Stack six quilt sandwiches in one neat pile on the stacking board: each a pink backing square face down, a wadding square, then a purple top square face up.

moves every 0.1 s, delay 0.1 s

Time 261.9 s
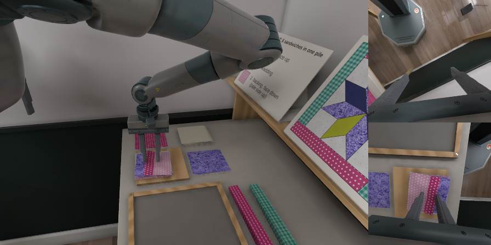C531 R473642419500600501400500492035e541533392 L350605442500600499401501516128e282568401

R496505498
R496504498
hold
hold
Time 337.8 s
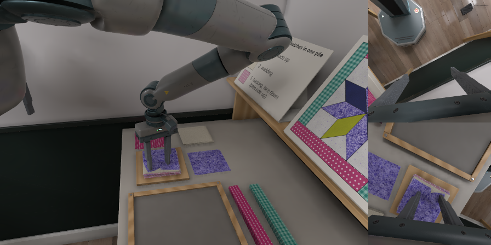C531 R480643415500600500411500454055e545527391 L350605442500600499401501516128e282569402

R500501499
hold
R499501499501500500496
hold
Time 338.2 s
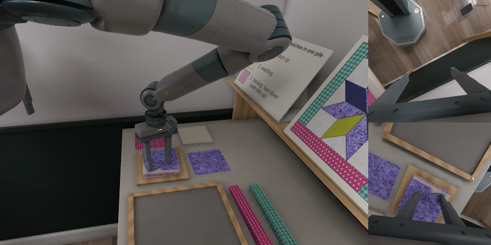C531 R480644415500600500411500454055e545527391 L350605442500600499401501516128e282569402

hold
R500500500500500500500
hold
hold
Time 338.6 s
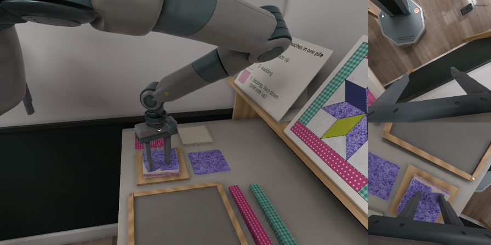C531 R480644415500600500411500454055e544527391 L350605442500600499401501516128e282569402

R500500499500500500504
R500501499
R500501499500500500496
R500502499
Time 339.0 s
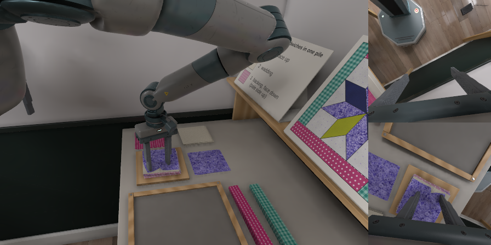C531 R480644415500600500411500454055e544527391 L349605442500600499401501516128e282569402

R500499499
hold
hold
hold
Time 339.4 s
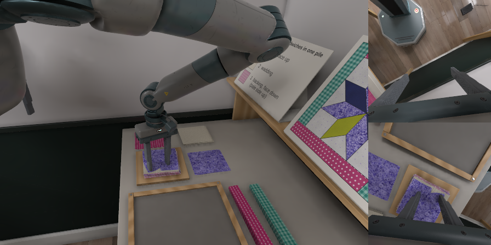C531 R480644415500600500411500454055e544527391 L350605442500600499401501516128e282569402

R500500499500500500504
hold
hold
R499500499500500500497
R498500498500500500503
